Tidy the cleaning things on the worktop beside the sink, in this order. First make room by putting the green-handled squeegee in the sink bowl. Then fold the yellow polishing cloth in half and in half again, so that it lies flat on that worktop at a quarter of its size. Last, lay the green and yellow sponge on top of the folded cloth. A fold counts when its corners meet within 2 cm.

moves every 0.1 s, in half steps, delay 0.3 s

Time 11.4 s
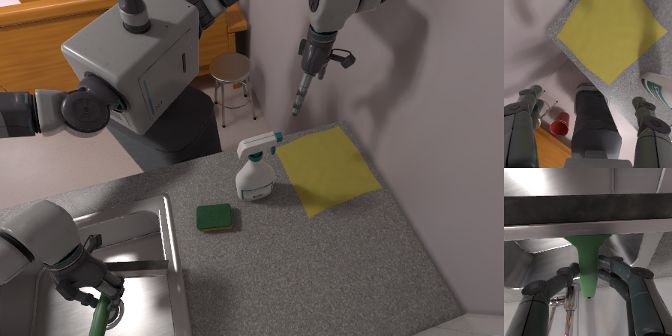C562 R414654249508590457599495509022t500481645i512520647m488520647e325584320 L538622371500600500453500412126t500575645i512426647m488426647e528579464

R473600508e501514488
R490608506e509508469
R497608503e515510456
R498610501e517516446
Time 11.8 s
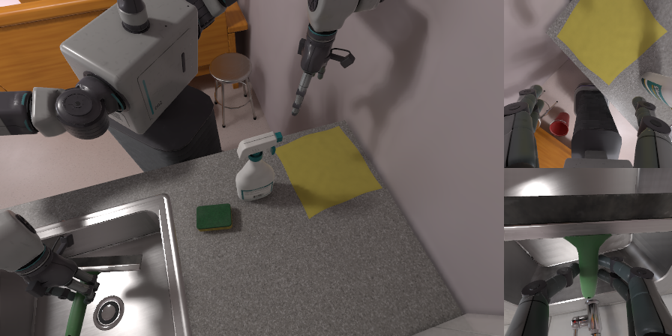C562 R399669251510593465599493509022t500481645i512520647m488520647e319594325 L538622371500600500453500412126t500575645i512426647m488426647e528579464

R498606501e520520443
R499602504e522524443
R499586504t500524489i500478491
R501564504
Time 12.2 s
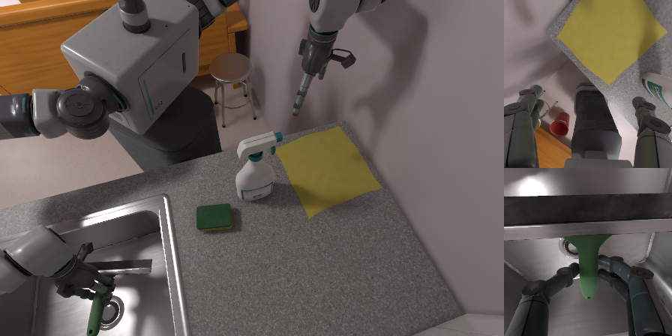C562 R398692251509593465599493509022t500481645i512520647m488520647e321597316 L538622371500600500453500412126t500575645i512426647m488426647e528578464

R501530504
R499510504
hold
hold
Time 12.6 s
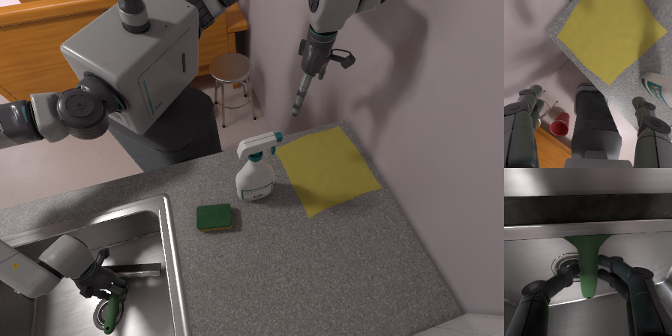C562 R398709251509593465599493509022t500481645i512520646m488520647e325601309 L538623371500600500453500412126t500575645i512426647m488426647e528579464

hold
R500500502
R499504504500502502500
R497506505
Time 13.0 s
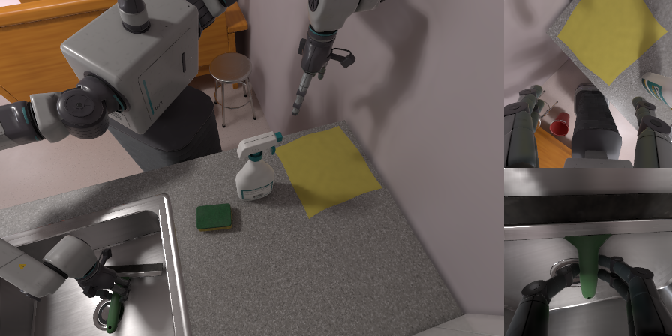C562 R398710251509593465599493509022t500481645i512520646m488520647e325601308 L538622371500600500453500412126t500575645i512426647m488426647e528579464

R499506504
R499508504502500500500
R500496502500500500500
hold
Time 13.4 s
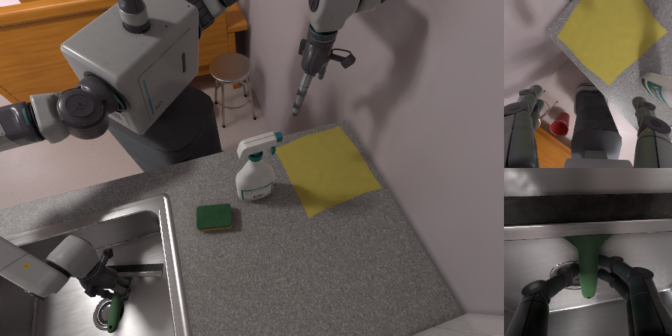C562 R398712252508593465600494508022t500481645i512520646m488520647e325601307 L538622371500600500453500412126t500575645i512426647m488426647e528579464

hold
hold
hold
hold
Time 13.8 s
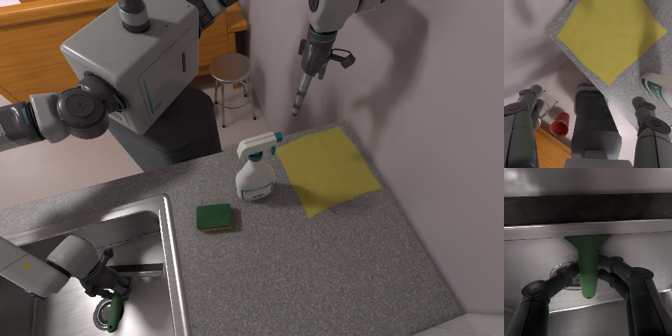C562 R398711252508593465600494508022t500481645i512520646m488520646e325601307 L538622371500600500453500412126t500575645i512426647m488426647e528579464

Rt500520491i500483493m500482493
Rt500508497i500493498m500493498
Rt500499500i500501500m500501500
Rt500499500
Rt500499500i500502500m500502500
Rt500499500i500502500m500502500
Rt500495500i500505500m500505500
Rt500490500i500508500m500508500
hold
Rt500495500m500504500
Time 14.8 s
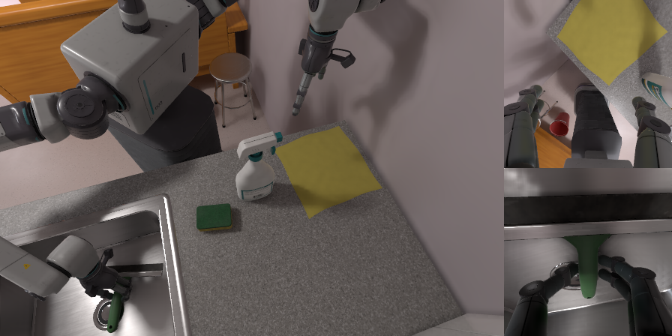C562 R398711252508593465600494508029t500477646i512523646m488524647e325601307 L538622371500600500453500412126t500575645i512426647m488426647e528579464

hold
hold
hold
hold
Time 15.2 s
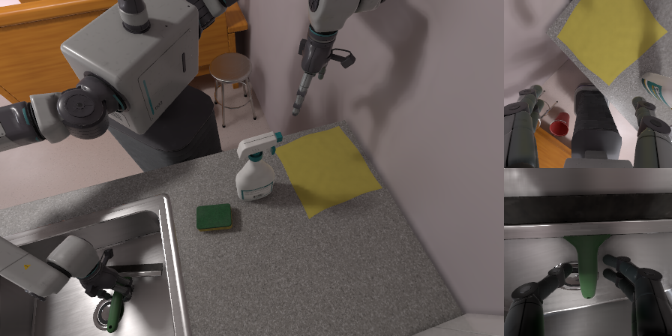C562 R398711252508593465600494508044t500469646i512530647m488530647e325601307 L538622371500600500453500412126t500575645i512426647m488426647e528579464

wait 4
R498474501 Lt500495500i500505500m500505500
R498450501 Lt500489500i500511500m500511500
R497432503 Lt500495502i500503501m500503501
R499426504 Lt500488503i500509502m500509502
R500410502e485484538 Lt500499499i500502499m500502499
R500398500e484488541 Lt500500498i500502499m500502499
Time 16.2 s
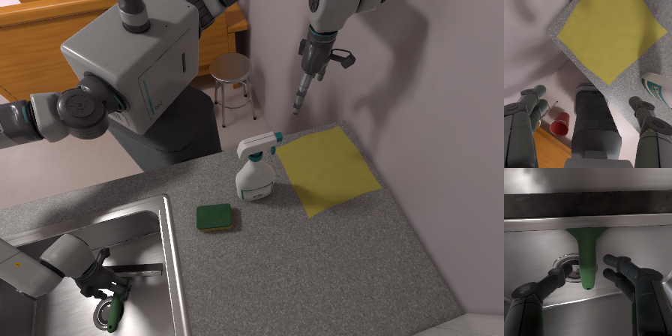C562 R398704252508593465600494508044t500469646i512530647m488530647e323598311 L538622371500600500453500412116t500567646i512434647m488434647e528579464

R500386500e485488544 Lt500502497i500500498m500500498
R500382502e489488538 Lt500495501i500504501m500504501
R500384502e491490531 Lt500483502i500513502m500513502
R498382501502498500500e492496527 Lt500500499i500499500m500499500
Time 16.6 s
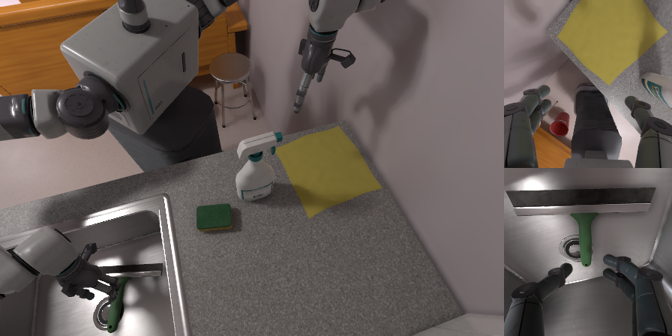C562 R398684252508593465600494508044t500469646i512530647m488530647e320595321 L538623371500600500453500412112t500565646i512436647m488436647e528579464

R492400506502488500500e487522520 Lt500505499i500497499m500497499
R489420514501478502500e478554515
R483456519501468504500e475572510 Li500497499m500497499
R478486522501462506500e479578509
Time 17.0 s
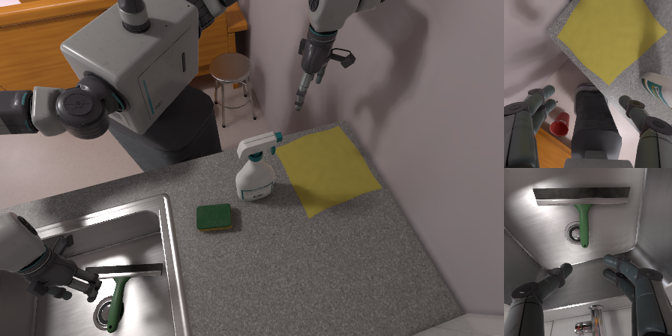C562 R397661252509594466599495511044t500469646i512530647m488530647e317595328 L538623371500600500453500412103t500560646i512440648m488440648e528579464

R480502524503462507500e484556515
R480504524503460507500e490536518
R480502524503460507500e490546516
R480502524501460506500e493548513
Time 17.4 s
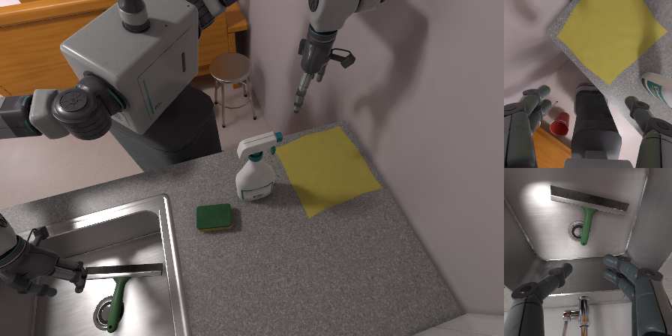C562 R394656256514594469594498535044t500469646i512530647m488530647e312609332 L538622371500600500453500412110t500564646i512437647m488437647e528579464

R480504524501460506500e494538515
R482504524503460507500e498538508
R487502528503462507500e500550500
R497500530502462509500e502546492 L500500500500498500500
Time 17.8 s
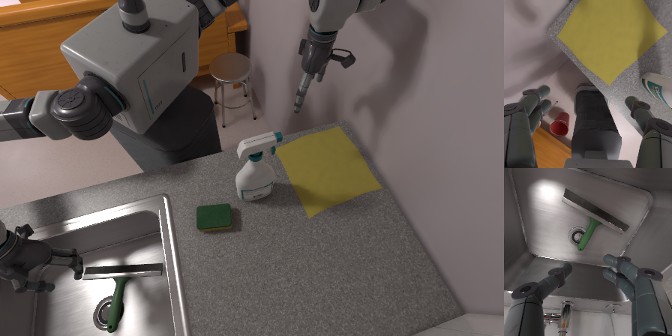C562 R391657260517595474582501557044t500469646i512530647m488530647e311617336 L538622371500600500453500412110t500564646i512437647m488437647e528579464

R514496538504462509500e504520482 L506508493500492500500
R530494546505462512500e507498469 L514522483500482500500
R549490555507462512500e508486457 L526534469500472500500
R561488562507462512500e514480442 L532546460498464500500
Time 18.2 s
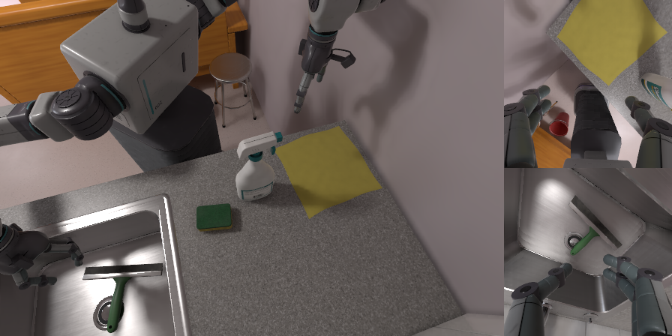C562 R390658266518597482560504580044t500469646i512530647m488530647e311626337 L538623370500600500455500411110t500564646i512437647m488437647e528579463

R567488565507464512500e518474432 L531552454498460500500
R568486568505464512500e523462429 L531548454498460500500
R573486573505462512500e533464415 L531550456500460500500
R578486578506462510500e549476399 L533550456500460500500
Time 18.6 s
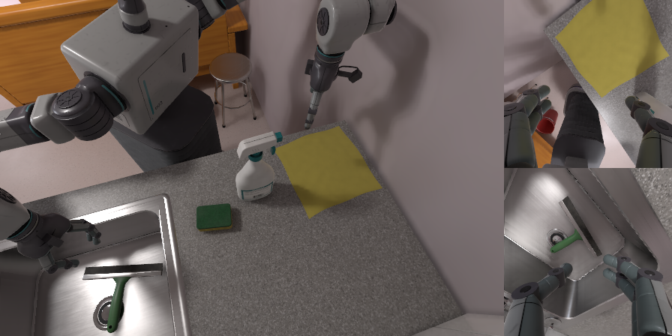C562 R401657278513599490537504593044t500469646i512530647m488530647e313623327 L545632362500600500477500403110t500564646i512437647m488437647e529582455

R579484583506464510500e562486387 L533552455499460498500
R578482586506466508500e580488381 L533552455499458498500
R577482584504470507500e597494377 L533548456498460500500
R578480588503472505500e620502374 L531544458498462500500
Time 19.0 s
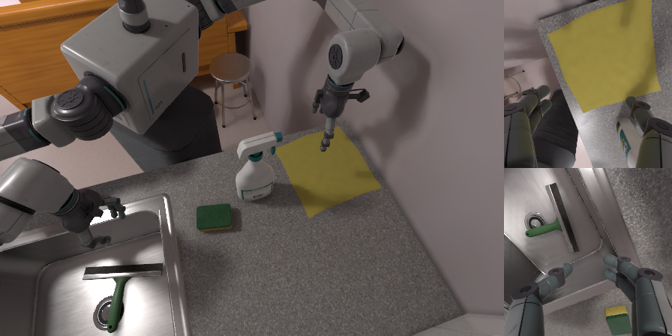C562 R417654294507600497511502599044t500469646i512530647m488530647e322617308 L551643352500600500506500400110t500564646i512437647m488437647e529587444

R578482588503472505500 L524538469498470500500
R580480589503472505500 L516526477499478498500
R578480588503472505500 L509512490499488498500
R577480590503474505500e699514432
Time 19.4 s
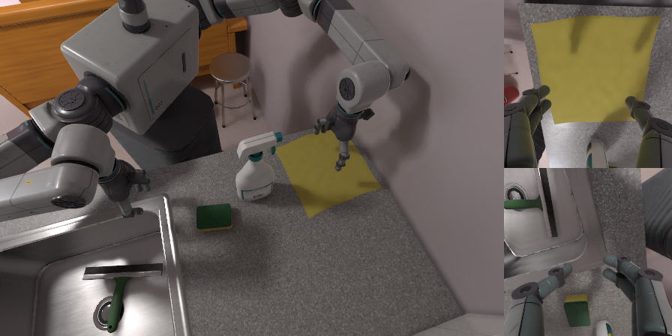C562 R433651311502600500490500599044t500469646i512530647m488530647e345617283 L558653343499600500532500405110t500564646i512437647m488437647e528594433

R574482587501474502500e690508461 L499496506500500500500
R571482583501474502500e675504482
R556486567501480502500e636504497
R540488549501486502500e587490504 L500496502
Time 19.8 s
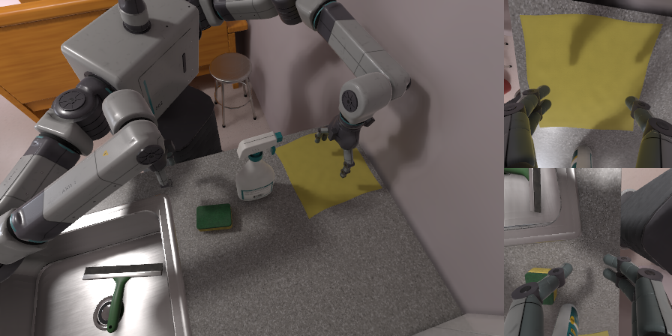C562 R449648328499600501471498596044t500469646i512530647m488530647e385620268 L559655341500600500537500407110t500564646i512437647m488437647e527595431

R518494527
R505496512
hold
hold
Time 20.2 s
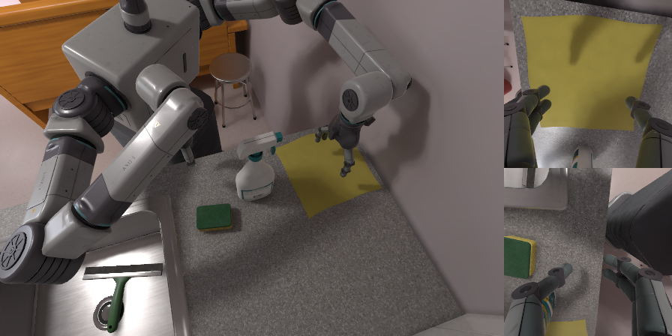C562 R458646338496600502461497592044t500469646i512530647m488530647e406619268 L559655341500600500537500407110t500564646i512437647m488437647e527595431

hold
hold
L497496505
L497494505
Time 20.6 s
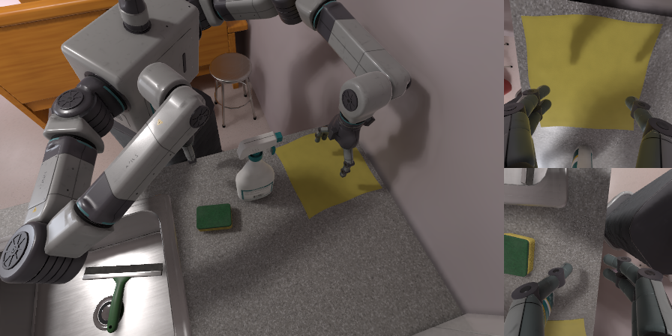C562 R458646338497600502461497592044t500469646i512530647m488530647e406619268 L559655341500600500537500407110t500564646i512437647m488437647e527595431

L499494506
hold
hold
hold
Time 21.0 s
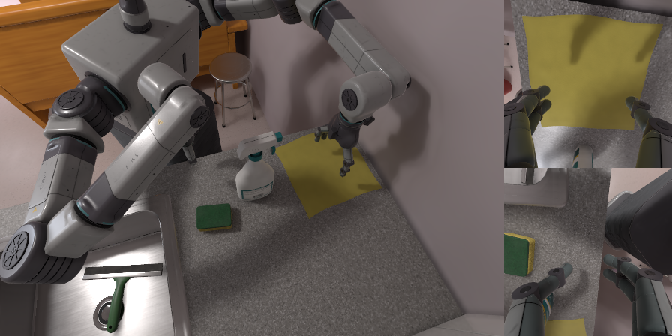C562 R458646339497600502461497592044t500469646i512530647m488530647e406619268 L559655342500600500537500407110t500564646i512437647m488437647e527595431

L498518500
L499540494500498500500
L499558494
L501558494498498500500
L500548500
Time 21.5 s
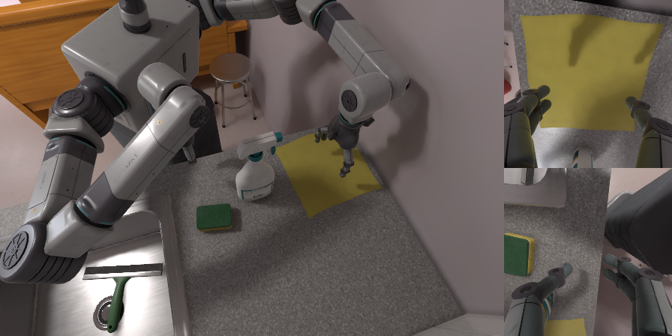C562 R458646339497600502461497592044t500469646i512530647m488530647e406619268 L559657341500600500537500407110t500564646i512437647m488437647e528595431

L500534502
L499514504
hold
hold
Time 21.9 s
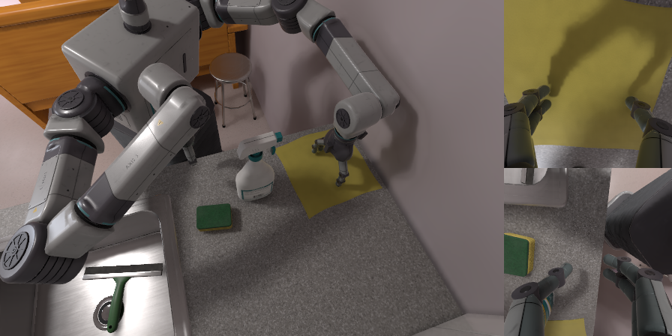C562 R458646338497600502461497592044t500469646i512530647m488530647e406619268 L559669340500600500538500407110t500564646i512437647m488437647e529601430

L499498504
L499500504
L499502504
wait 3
L495502503500498500500
L489502504500492500500t500499499
L483502502498486500500
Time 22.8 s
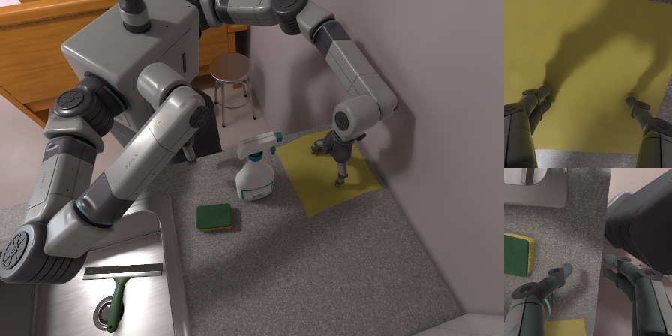C562 R458646338497600502461497592044t500469646i512530647m488530647e406619268 L559670340500600500538500407111t500565646i512437646m488437647e529602430

L479502501498482500500
L478502499498480500500
L478500499498480500500
L476500498498480500500t500501501i500501501m500501501
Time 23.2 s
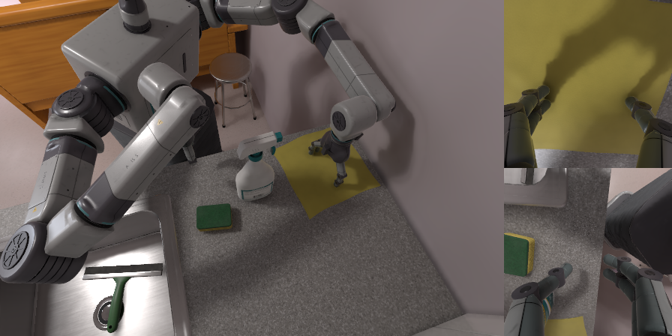C562 R458646339497600502461497592044t500469646i512530647m488530647e406619268 L558670340500600500544500410110t500564645i512436646m488436646e529601430

L477502501498480500500
L477502501500478500500i500502501m500502501
L477502501500478500500
L480502499498482500500t500499500
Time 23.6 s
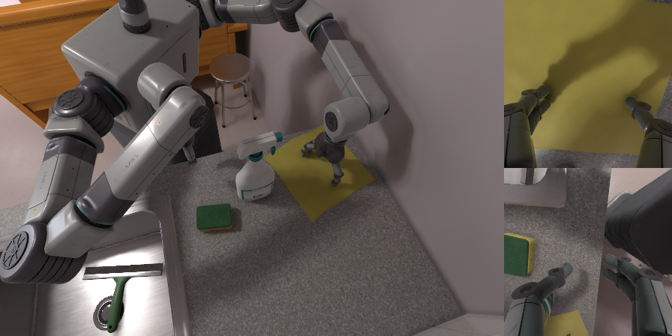C562 R458646338497600502461497592044t500469646i512530647m488530647e406619268 L553670339500600500557500418111t500564646i512436647m488436647e529600430

L482502500498484500500
L485502501498488500500
L491502502i500501500m500502500
hold
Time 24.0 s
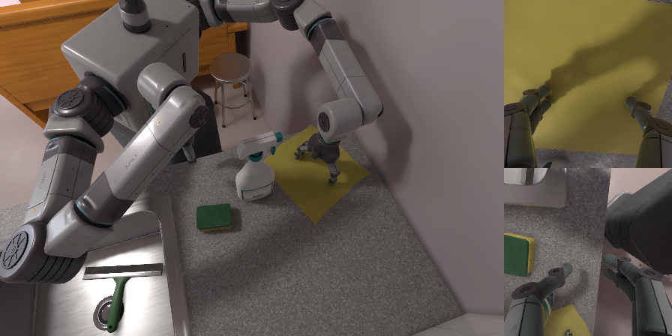C562 R458646339497600502461497592044t500469646i512530647m488530647e406619268 L549670339500600500568500426110t500564646i512437647m488437647e528599430

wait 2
Re494492499 Lm500501500
Re484474498
Re479460501 Li500501500
Re477460501
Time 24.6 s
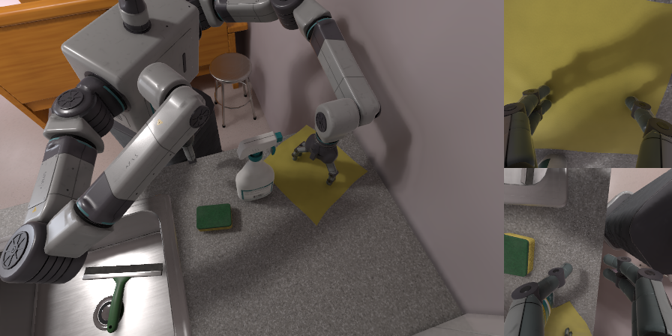C562 R458646339497600502461497592044t500469646i512530647m488530647e406618268 L548670338500600500569500428110t500564646i512437647m488437647e528598430

Re483462504 Lt500499499
Re483464504
Re483464504
Re480464506
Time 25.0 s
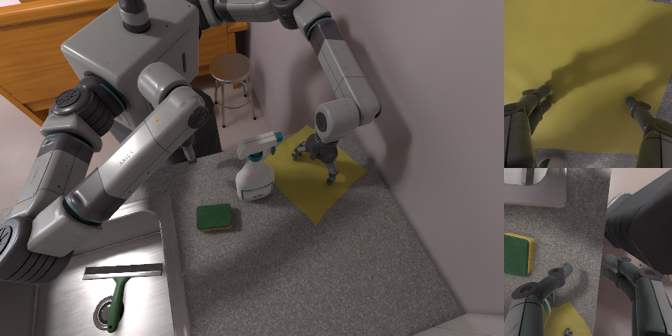C562 R458646339497600502461497592044t500469646i512530647m488530647e402612268 L548670338500600500569500428110t500564646i512437646m488437646e528598430

Re482466506 Lt500501500
Re484464508 Lt500501501
R500498502e484466508
Re485464511 Lm500500501
